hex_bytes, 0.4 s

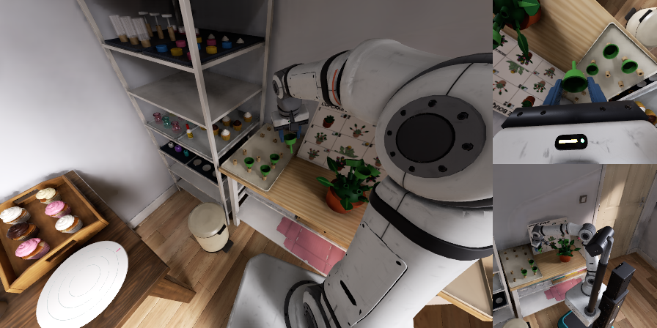R 164 386 495, 23 95 19, -97 25 -6, 48. Base. Camera 641, 0 74 68, 100 0 0

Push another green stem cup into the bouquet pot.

A8E37284A9FE96885EA85800800800
